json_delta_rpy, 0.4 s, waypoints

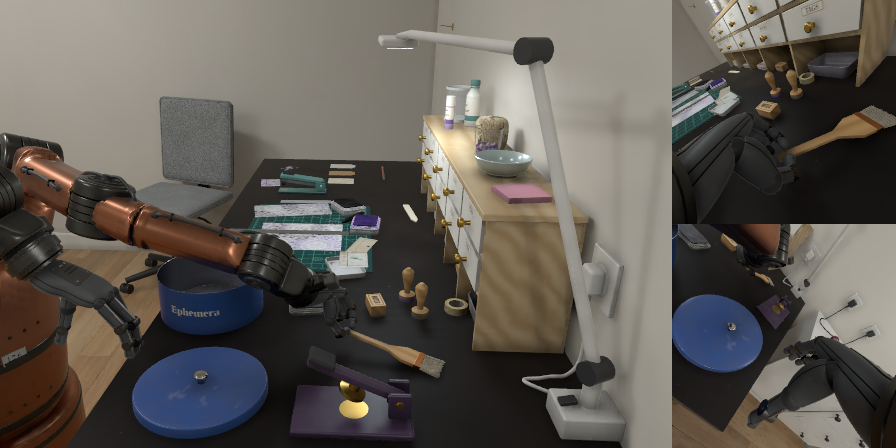R 600 89 904, 0 0 -100, 73 68 0, 81, tips 13 -10 103, 18 89 104, 3 90 105, -11 90 102. L 659 479 782, 44 21 -87, 44 -90 0, 4, tips 14 -26 91, 15 -48 92, 5 -37 54, -9 -35 49. Camera 1243 -95 1291, -69 63 -35, 67 74 1

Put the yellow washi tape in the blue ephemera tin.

{"right": {"position": {"x": 0.6, "y": 1.0, "z": -0.1}}, "left": {"position": {"x": -0.4, "y": 0.0, "z": 9.9}, "grip": 0.00, "thumb": {"thumb_x": 1.9, "thumb_y": -14.0, "thumb_z": -6.9}, "index": {"index_x": 3.0, "index_y": 13.0, "index_z": -8.0}, "middle": {"middle_x": 0.0, "middle_y": 0.0, "middle_z": -1.0}, "ring": {"ring_x": 0.0, "ring_y": -0.5, "ring_z": -0.5}}}
